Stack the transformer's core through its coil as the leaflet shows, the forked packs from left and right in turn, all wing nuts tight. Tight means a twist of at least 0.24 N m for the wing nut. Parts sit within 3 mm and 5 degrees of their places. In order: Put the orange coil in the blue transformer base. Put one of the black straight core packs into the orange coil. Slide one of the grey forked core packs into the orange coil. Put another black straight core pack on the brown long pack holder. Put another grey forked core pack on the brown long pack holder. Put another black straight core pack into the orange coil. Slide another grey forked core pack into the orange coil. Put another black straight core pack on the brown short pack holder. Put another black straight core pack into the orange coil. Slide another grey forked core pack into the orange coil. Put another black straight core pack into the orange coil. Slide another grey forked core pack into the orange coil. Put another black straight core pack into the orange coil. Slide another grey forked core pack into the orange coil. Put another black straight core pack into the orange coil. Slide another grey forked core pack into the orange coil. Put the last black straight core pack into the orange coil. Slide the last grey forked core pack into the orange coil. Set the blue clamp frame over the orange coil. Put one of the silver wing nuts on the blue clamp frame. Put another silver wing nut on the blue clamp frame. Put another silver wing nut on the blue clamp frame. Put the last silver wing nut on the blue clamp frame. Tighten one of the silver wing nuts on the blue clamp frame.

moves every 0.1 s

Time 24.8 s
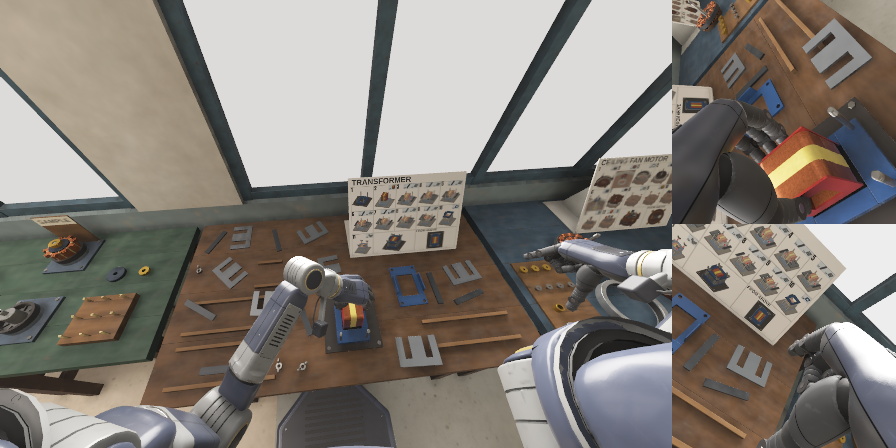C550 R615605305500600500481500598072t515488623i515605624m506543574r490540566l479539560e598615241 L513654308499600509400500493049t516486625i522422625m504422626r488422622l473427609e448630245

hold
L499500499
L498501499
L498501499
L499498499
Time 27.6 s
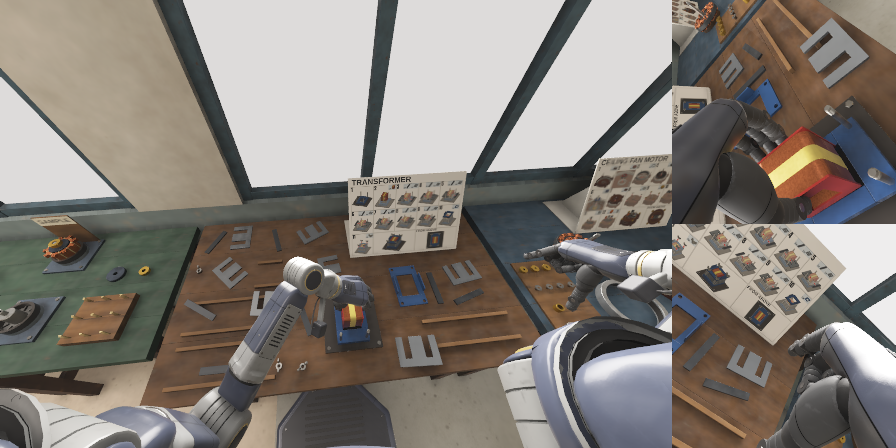C550 R615605305500600500481500598072t515488623i515605624m506543574r490540566l479539560e598615241 L513655308499600509400500494049t516486625i520421626m504422625r488422621l473427609e448630245

L500498497500501500500
hold
L500499498t499462489
L500499499
L499500499
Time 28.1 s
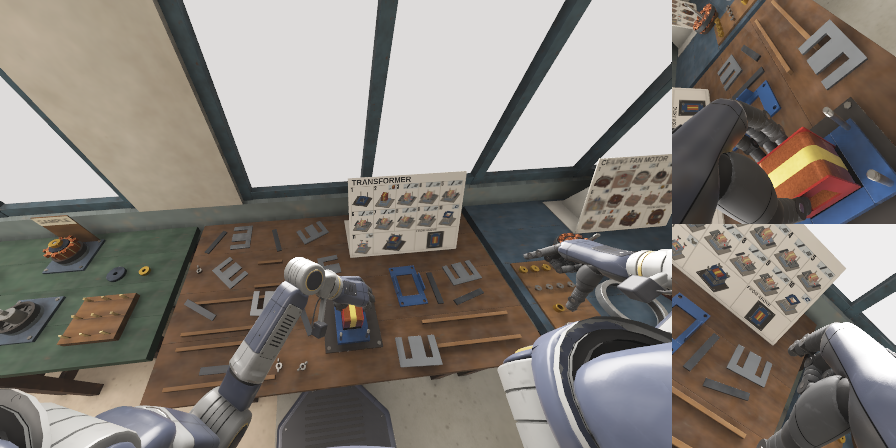C550 R615605305500600500481500598072t515488623i515605624m506543574r490540566l479539560e598615241 L513655308499600509400500495049t516486625i520422626m504422625r488422621l473427609e448630245

L499501499
hold
L499501499
L499498499
hold
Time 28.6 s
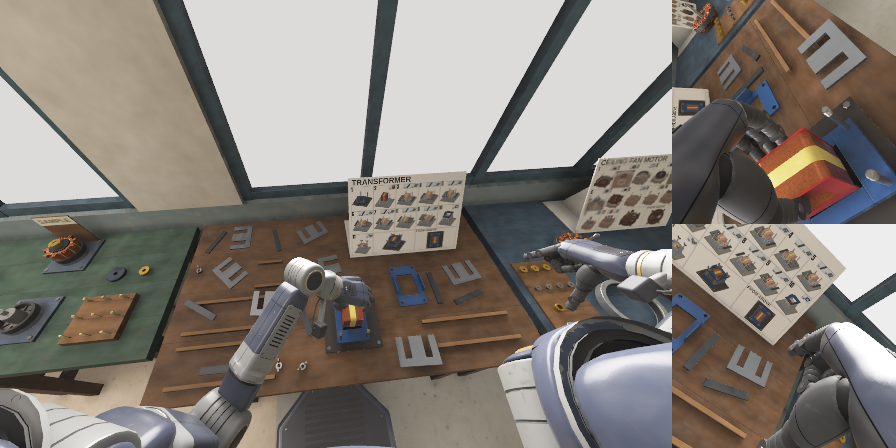C550 R615605305500600500481500598072t515488623i515605624m506543574r490540566l479539560e598615241 L513655308499600509400500495049t515486625i520422626m504422625r488422621l473427609e448630245

hold
hold
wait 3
L499498499
L499497498
hold
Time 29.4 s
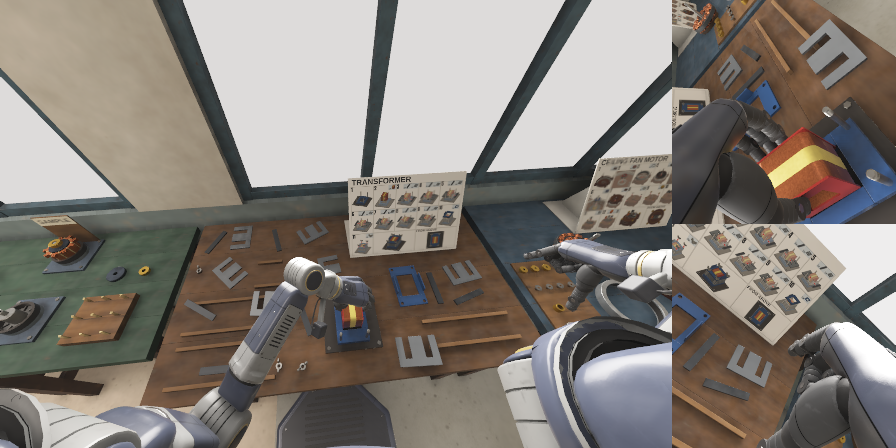C550 R615605305500600500481500598072t515488623i515605624m506543574r490540566l479539560e598615241 L513655308499600509400500495049t515486625i520422626m504422625r488422621l473427609e448630245

L500498497
L500498497
L499498497
L499499498
hold
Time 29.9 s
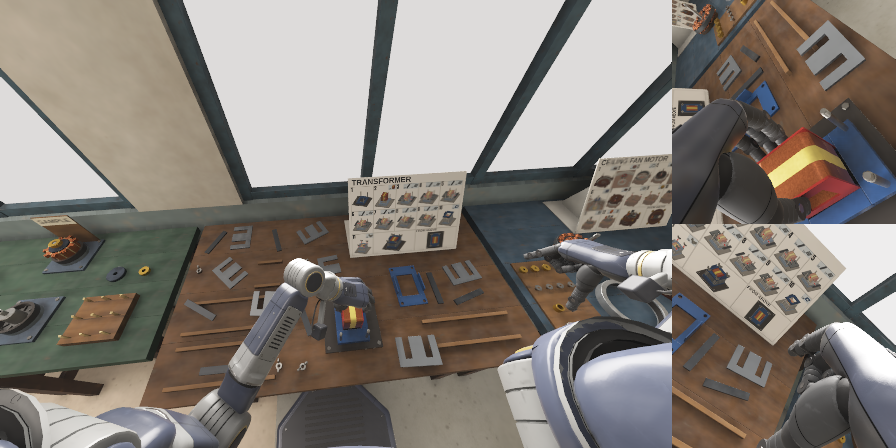C550 R615605305500600500481500598072t515488623i515605624m506543574r490540566l479539560e598615241 L513655307499600509400500495049t515486625i520422626m504422625r488422621l473427609e448630244

L499500499i501521495r499504500
L499500499
L499500498
L499501498
L499502499
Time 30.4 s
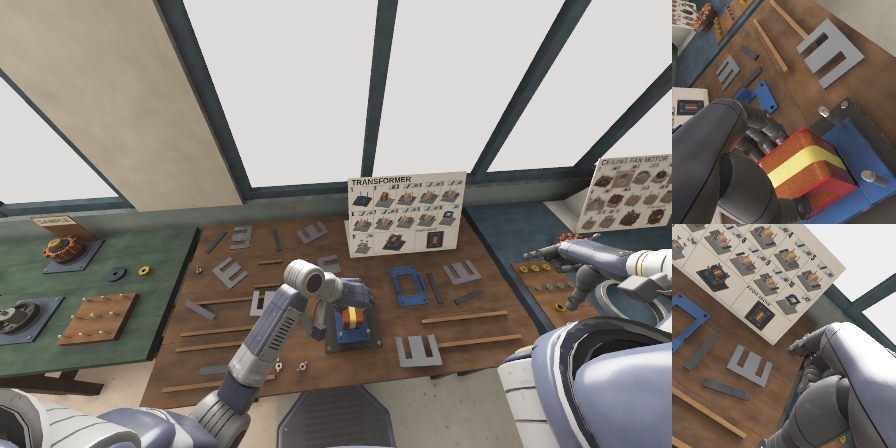C550 R615605305500600500481500598072t515488623i515605624m506543574r490540566l479539560e598615241 L513656307499600509400500495049t515486625i522422625m505422625r487422622l473427609e448630244

L500502499
L500502499
L499501500
L499501500
L499501500
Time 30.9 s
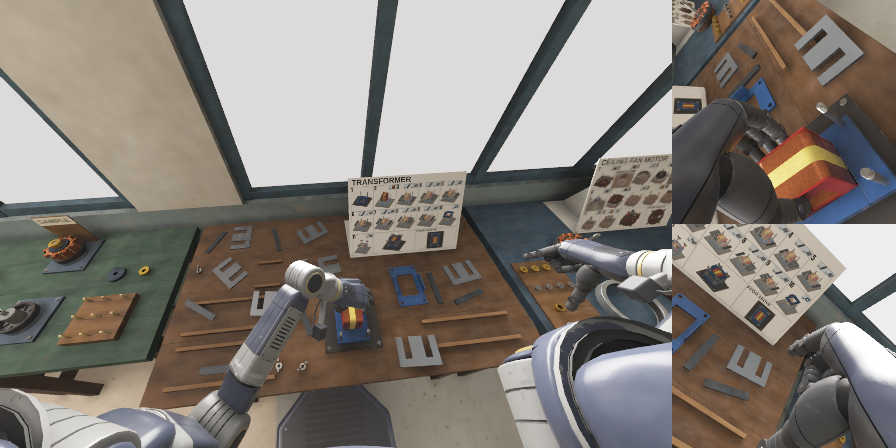C550 R616605305500600500481500598072t515488623i515605624m506543574r490540566l479539560e598615241 L513658308499600509400500495049t515486625i522422625m505422625r487422622l473427609e448630244

L499502500
L499502500
L499502499
L499501499i499521496r501505499
L499503499
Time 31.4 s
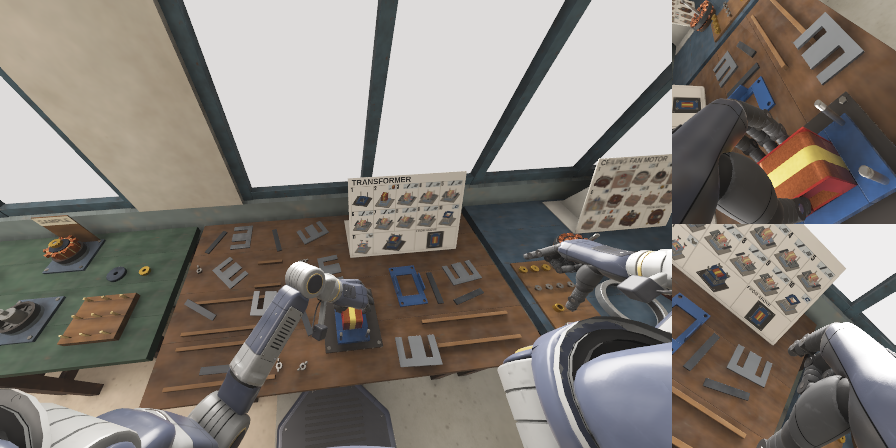C550 R616605305500600500481500598072t515488623i515605624m506543574r490540566l479539560e598615241 L513659308499600509400500494049t515486625i522422625m505422625r488422622l473427609e448630244

L499498499
L499498499
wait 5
L499500499
hold
hold
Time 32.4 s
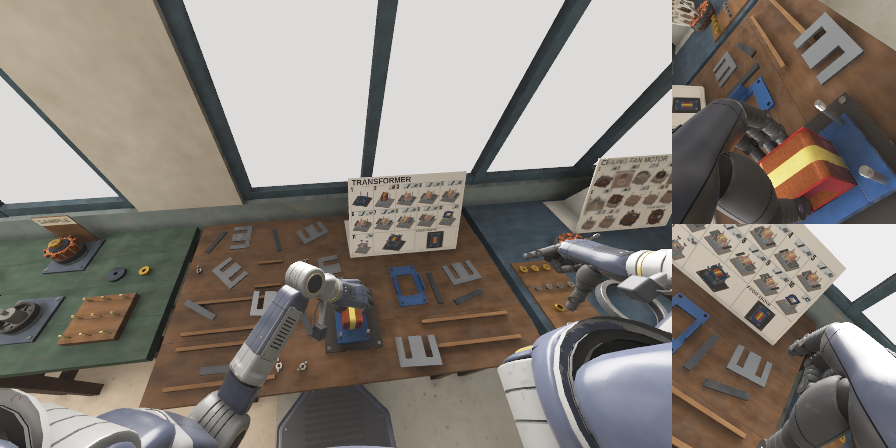C550 R615605305500600500481500598072t515488623i515605624m506543574r490540566l479539560e598615241 L513659308499600509400500495049t515486625i522422626m505422625r488422622l473427609e448630244

L499501499
hold
hold
L499498499
Lt501462489
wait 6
L499501499t501472494i499515497m500510498r500504499
Lt500492499i500504499m500503499r500501500
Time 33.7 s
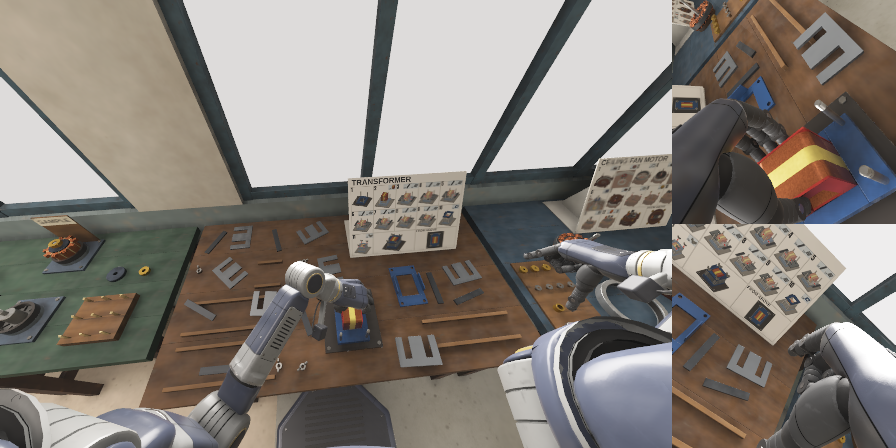C550 R615605305500600500481500598072t515488623i515605624m506543574r490540566l479539560e598615241 L513659308499600509400500495049t515486625i522422626m505422625r488422621l473427609e448630243

Lt500501500i500499500m500499500r500499500l500499500
Lt500502500i500498500m500498500r500498500l500497500
Lt500503500i500497500m500497500r500496500l500496500
Lt500504500i500496500m500496500r500495500l500494500
Lt500511499i500488500m500488500r500488500l500484499
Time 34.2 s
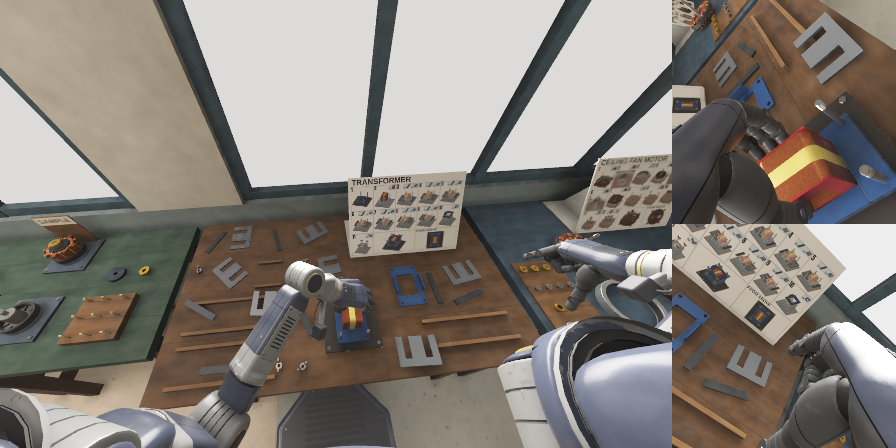C550 R615605305500600500481500598072t515488623i515605624m506543574r490540566l479539560e598615241 L513659308499600509400500495057t516490625i522418625m505418625r488418622l473423609e448630244

Lt500509500i500492500m500491500r500491500l500485499
Lt500505500m499495500r500495500
hold
Lt500498500i499500500
hold
L499499499t500495500i500505500m500505500r500505500l500505501
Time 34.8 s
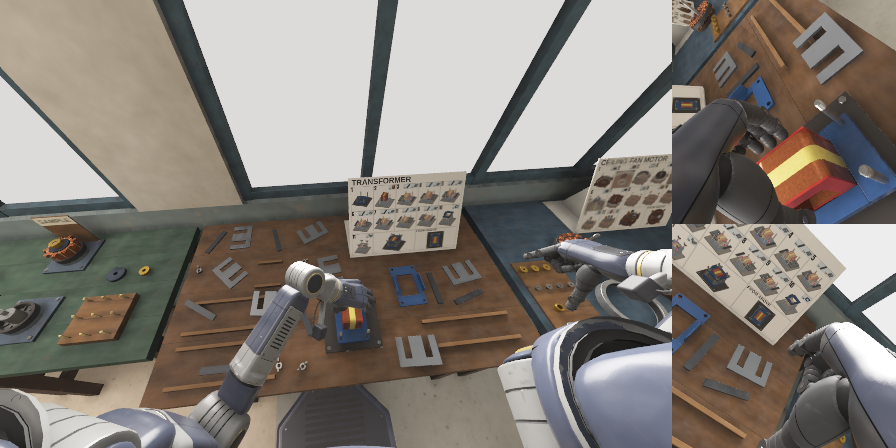C550 R615605305500600500481500598072t515488623i515605624m506543574r490540566l479539560e598615241 L513659308499600509400500495072t515497624i521410625m504410625r488409622l473409608e448630244

L499495499t500488500i500512500m500512500r500512500l500512501
L500490500t500488500i500512500m500512500r500512500l500511500
L499482499t500489500i500512500m500512500r500512500l500507499
L499477498t500499500i500505500m500508500l500503499
L499485498t500493499i500504499m500502499r500506500l500505500
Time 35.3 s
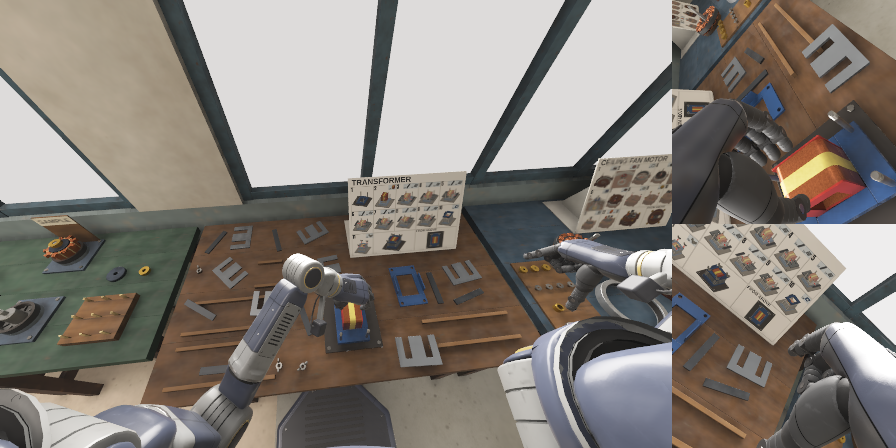C550 R615605305500600500481500598072t515488623i515605624m506543574r490540566l479539560e598615241 L513651308499600509400500495044t516485624i521425626m504426625r488426622l473422609e449630246

Lt500491499i500504499m500502499r500505500l500506500
Lt499498500i500504500m500504500l500503500
Lt499497501i500503501l500503500
Lt500498500i500500501m500499500
Lt501481496i500508498m500503499l500501500
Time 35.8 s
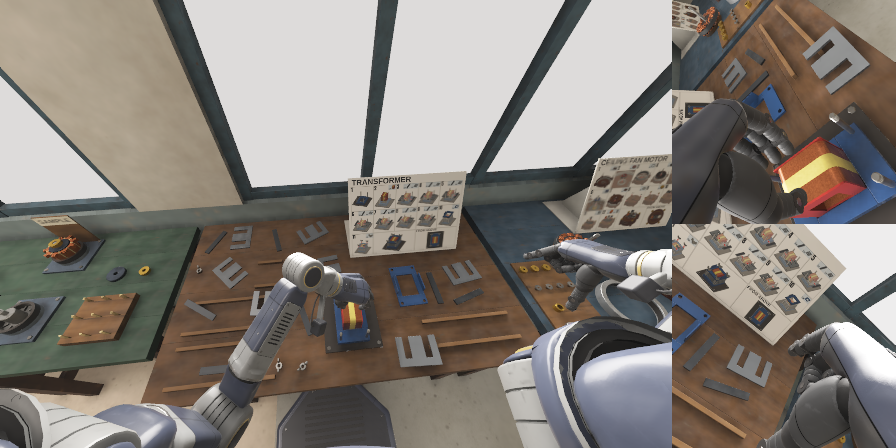C550 R615605305500600500481500598072t515488623i515605624m506543574r490540566l479539560e598615241 L513650308499600509400500495033t515477624i521429626m504429625r488430622l473428609e449630247

Lt501484496i500506499
Lt500498501i500494502m500498501r500505498l500501500
Lt499523505i501475504m501483503r501522485l503514495
Lt499539504i502469501m502475503r502528467l506530480
Lt500539499i502472497m502471500r502523453l506531462
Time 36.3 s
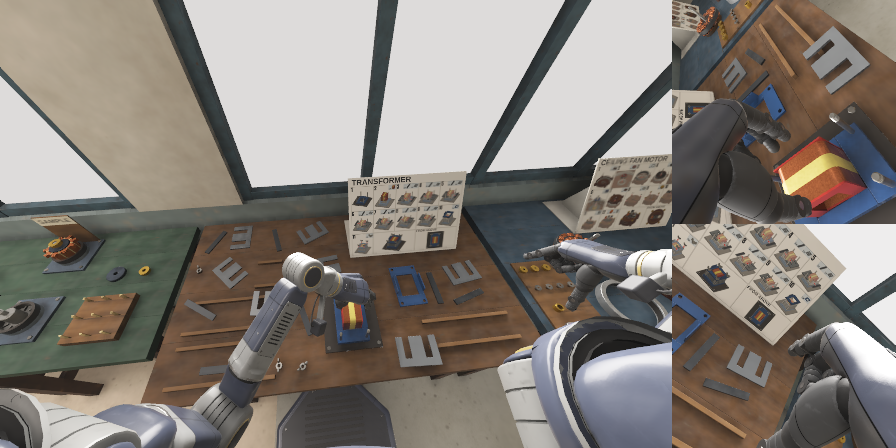C550 R615605305500600500481500598072t515488623i515605624m506543574r490540566l479539560e598615241 L513650308499600509400500495069t515494627i522407628m505411628r489456597l478452597e449630247

Li502483496m502481499r501508461l502518460
Lt500512497m501487498r501501482
Ll500498489
Lr500500498l500499496
L496500498500498500500t500488501i500508501m500507499r500499497l500499497
